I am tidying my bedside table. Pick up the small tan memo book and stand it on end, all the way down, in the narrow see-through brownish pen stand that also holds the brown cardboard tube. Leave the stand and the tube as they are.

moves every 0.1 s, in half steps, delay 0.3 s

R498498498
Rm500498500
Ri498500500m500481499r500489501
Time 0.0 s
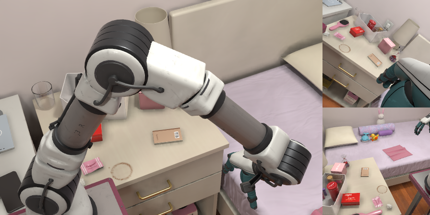C543 R544713402500600500460500592096t515488623i521606624m504606625r487607622e483605389

Ri496500500m500456485r500458494
Ri495500500m502445462r502437467
Rm502460457r503450448
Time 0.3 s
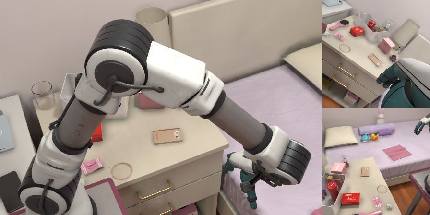C543 R544713402500600500460500592096t515488623i521606624m504604625r487606622e483605389

Ri498500500m502483470r502479458
Rr501497480
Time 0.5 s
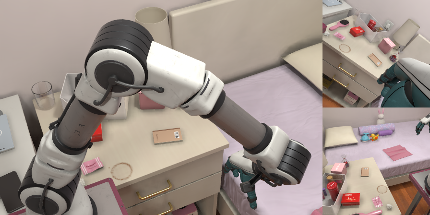C543 R544713402500600500460500592085t515488623i518605624m504571617r487576620e483605389

Rm500499494r500499493
Rt500501500i500499500m500500495r500500495
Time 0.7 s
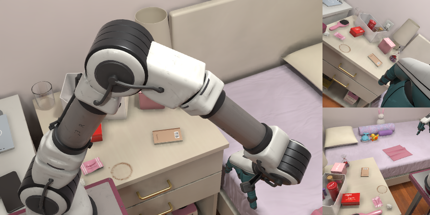C543 R544713402500600500460500592072t515488623i516604624m506545585r490540580e483605389

R497500510500500502500t500512501i500489501
R491504529499502506500t500514503i500486503m500500498r500501498
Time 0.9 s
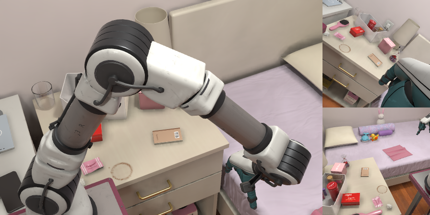C543 R544713402500600500460500592071t515488623i515605624m506543579r490540570e483605389

R484512555497504510500t500507501i500493501
R478520576497506514500t500511501i500489501m500500499r500500499
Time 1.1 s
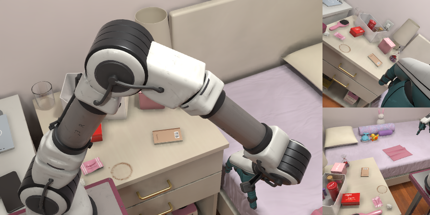C543 R544713402500600500460500592069t515489623i515604624m506543575r490540567e483605389

R474524588496506516500t501522500i501477500m500500497r500500497
R472528590496506516500t500503500i500497500m500501500r501500500
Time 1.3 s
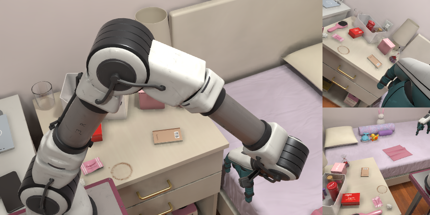C543 R543714407497600499461500592054t515499625i515594626m506543574r490540566e484605390

R474530588496506516500t499490499i499511499m500500502r500500501
R474532588496506516500t499486499m500500502
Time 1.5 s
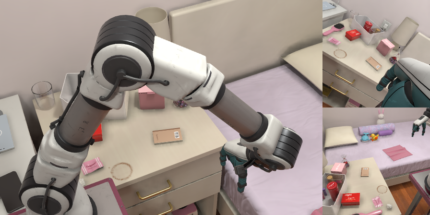C543 R540717416491600497463499593046t515504625i516588626m506543573r490540566e485606394

R474534588496506516500
R475536586496506516500
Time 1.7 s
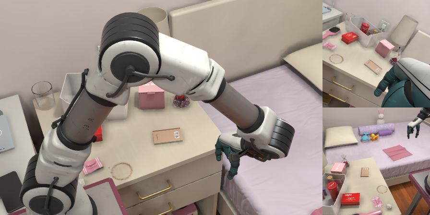C543 R537720426485599496465499594037t516511626i516582627m506544573r490540565e486607398

R474538588498506516500
R475540586498506516500
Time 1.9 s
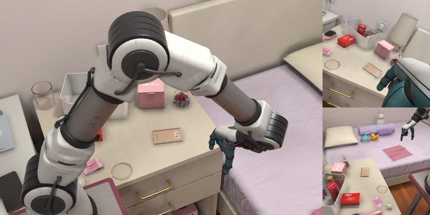C543 R534724436479598494467498594052t515501625i515593626m506543574r490540566e489609402

R477540582496506516500
R475544586496506516500
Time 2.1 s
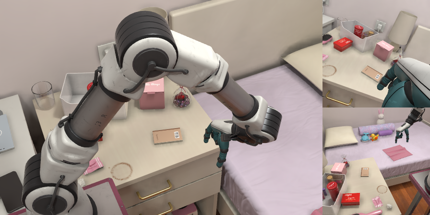C543 R531729446472596493470498595054t515500625i515594626m506543574r490540566e493611406

R475544584496506516500
R477544580496506516500
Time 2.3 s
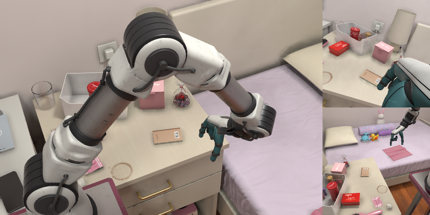C543 R528733455466594493472497596054t515500625i515594626m506543574r490540566e496615411

R475548582496506516500
R477550582496508516500
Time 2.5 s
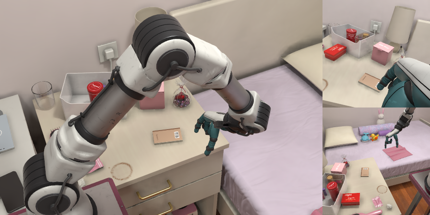C543 R525739465460591492474498596054t515500625i515594626m506543574r490540566e500619416

R477552580496508516500
R478554578498506516500
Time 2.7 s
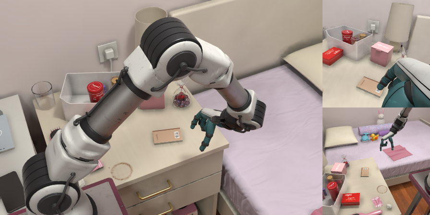C543 R523744474454588491476498597054t515500625i515594626m506543574r490540566e504624422

R478554576498506516500
R478556576496506516500
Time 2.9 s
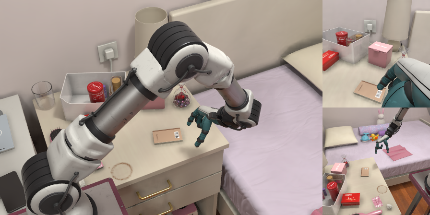C543 R520750483449585490479498598054t515500625i515594626m506543574r490540566e507630427

R478560570496506516500
R478564570496508516500
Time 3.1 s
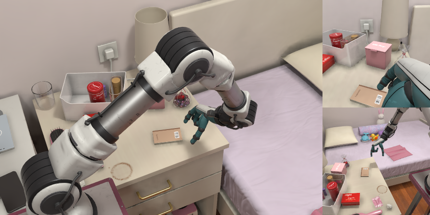C543 R517756492443582490481498598054t515500625i515594626m506543574r490540566e511637433

R481562562497506514500
R485554547499504510500
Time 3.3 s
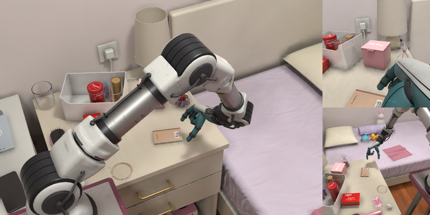C543 R515762501438578490483499599054t515500625i515594626m506543574r490540566e513645439

R491542531499504506500
R494528517
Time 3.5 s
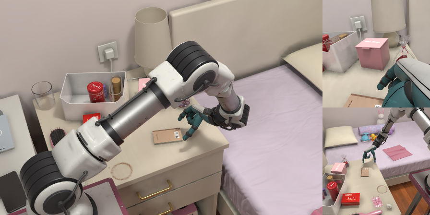C543 R513770508433573490485500599054t515500625i515594626m506543574r490540566e516654444

R495514508
R498504502
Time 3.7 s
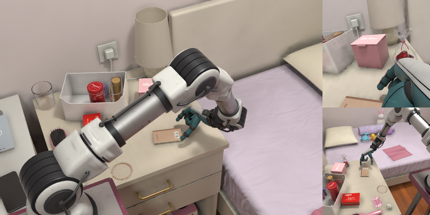C543 R511776513430571490487500599054t515500625i515594626m506543574r490540566e517662448

hold
hold
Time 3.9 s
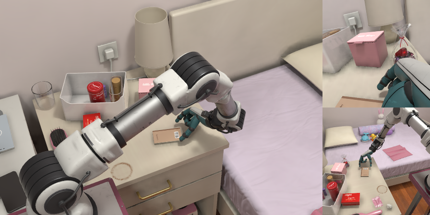C543 R511778515430570491487500599054t515500625i515594626m506543574r490540566e517666450

hold
hold
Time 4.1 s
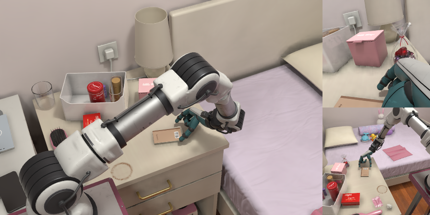C543 R510779515430571491487500599054t515500625i515594626m506543574r490540566e518667451

R498494496
hold
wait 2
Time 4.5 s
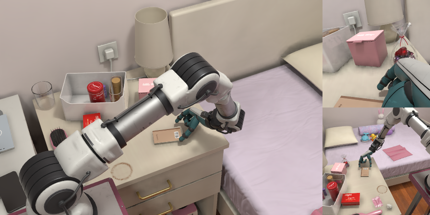C543 R510779515430571491487500599054t515500625i515594626m506543574r490540566e518667451

Rt500501500i500499500
R500500496t500506501i500494501m500500499r500500499
R501504494t500501500i500499500m501500500r500500501
R501506494t501507500i501493500m500500498r500500499
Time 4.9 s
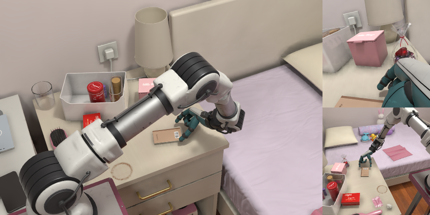C543 R510779515430571491487500599054t515500625i515594626m506543574r490540566e518666450

R500506496t501512500i501488500m500500497r500500497
R500506498t500499500i500501500m500500501r500500501
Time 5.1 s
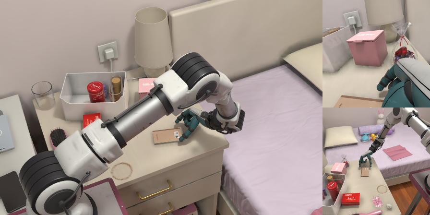C543 R511779515430571491487500599049t515503625i515590626m506543574r490540565e518667450

R500506498t500493499i500508499m500500502r500500502
R500506496r500500502
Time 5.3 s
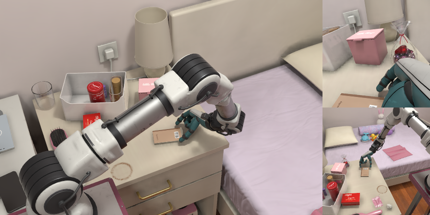C543 R511780514430571491487500599045t515505625i515587626m506544573r490540565e518667450

R500506496i500504499
R498506498t500499500
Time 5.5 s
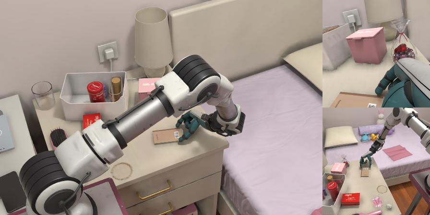C543 R511781514430571491487500599042t515507625i515586626m506543573r490540565e518668450

R498506498
R500506498
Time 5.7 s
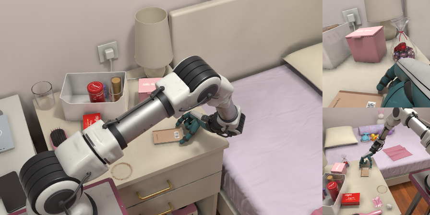C543 R511782514430571491487500599051t515502624i515592625m506544574r490540566e519669450

R500506498
R498506498
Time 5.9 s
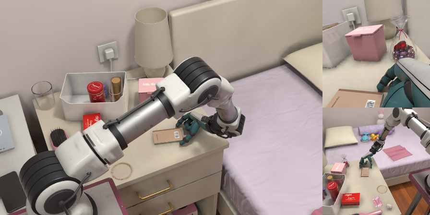C543 R511783514430571491487500599052t515501624i515592625m506544574r490540566e519670450

R498508498
R498496498t498500500
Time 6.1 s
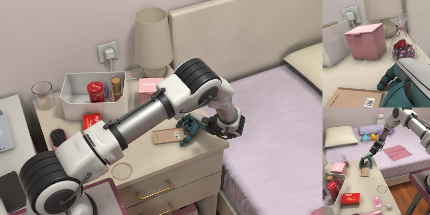C543 R511785514430571491487500599052t515501624i515592625m506544574r490540566e519671451

Ri498500500
Rt497500500
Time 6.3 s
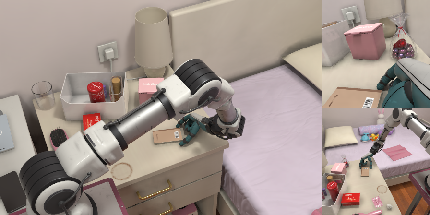C543 R511785514430571491487500599052t517501624i516592625m506544574r490540566e519672451

hold
hold
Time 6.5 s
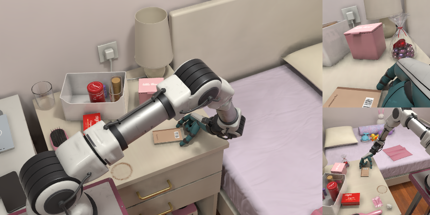C543 R511785514430571491487500599052t516501624i516592625m506544574r490540566e519672451

Rt498501500
Rt499503500i500496500
R498498498t500510501i501489501m500500498r500500498
Rt500517500i501482500m500500497r500500497
Rt500519499i501482499m500500497r500500497
Rt499517498i500484498m500500497r500500497
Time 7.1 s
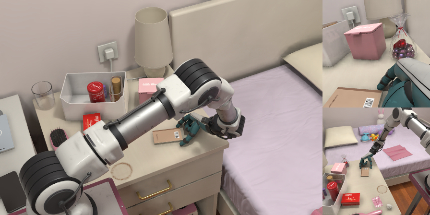C543 R511785514430571491487500599052t516501625i515592625m506544574r490540566e519671451

Rt499517498i500483498m500500497r500500497
Rt500518498i501482498m500500497r500500497
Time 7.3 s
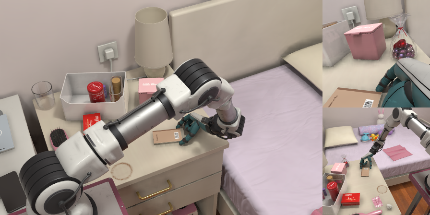C543 R511785514430571491487500599041t517508625i516584626m506544572r490540564e519671451

Rm500500497r500500497
Rm500500497r500501497
hold
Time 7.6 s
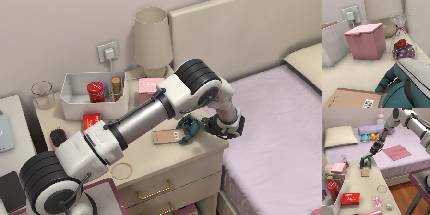C543 R511785514430571491487500599039t516509625i516583625m506544569r490540562e519672451

Rm500500497r500501498
R498492498
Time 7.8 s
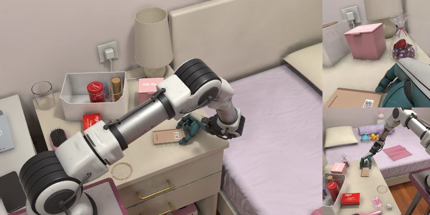C543 R511785514430571491487500599039t516510625i516583626m506544568r490540560e519672451

R498480498500500498500
R496462500501500492500m500501499r500501499
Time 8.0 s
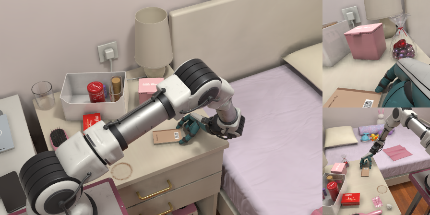C543 R511785514430571491487500599039t517510625i516583626m506544566r490541558e519672451

R494448499502500482500
R488434503503502474500
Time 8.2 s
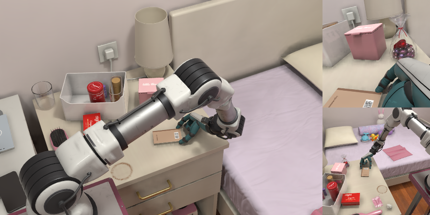C543 R511784514430571491487500599039t516510625i516583626m506544564r490541557e519671451

R483422504503502468500
R477420508504500466500
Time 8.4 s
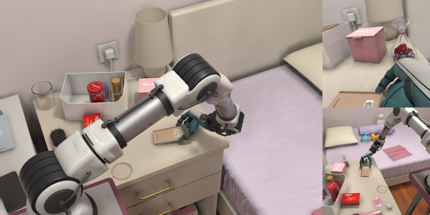C543 R511780514433574491487500599039t516510625i516583626m506544563r490542556e518667450

R473420509504502466500
R466422512502502464500
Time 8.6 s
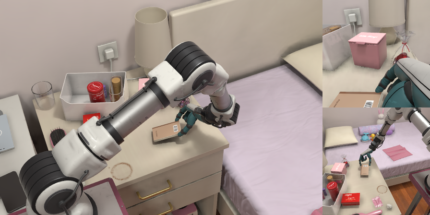C543 R510773515441580493489500599039t516510625i516583626m506545563r490542556e515657449

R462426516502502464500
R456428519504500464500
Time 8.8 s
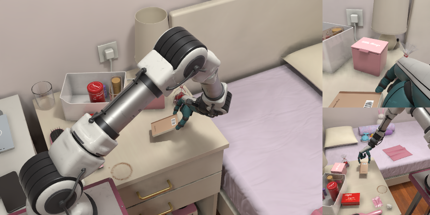C543 R507765516452588494489501599039t516510625i516583626m506545563r490542556e509646447

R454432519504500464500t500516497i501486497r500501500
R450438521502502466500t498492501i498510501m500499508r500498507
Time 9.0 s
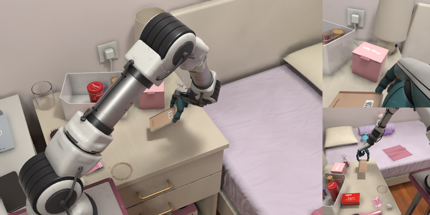C543 R504757518464593495490501599037t516511625i516581625m506545563r490542556e502635445

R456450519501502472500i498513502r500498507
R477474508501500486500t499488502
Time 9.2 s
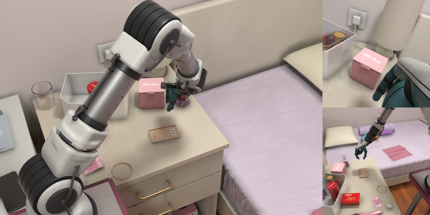C543 R500750520477597497490501600014t517526623i517566624m506545563r490542556e494626443

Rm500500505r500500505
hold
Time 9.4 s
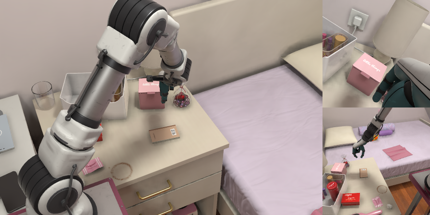C543 R495744523489599497491502600017t515525623i516569624m506544567r490541560e487619441

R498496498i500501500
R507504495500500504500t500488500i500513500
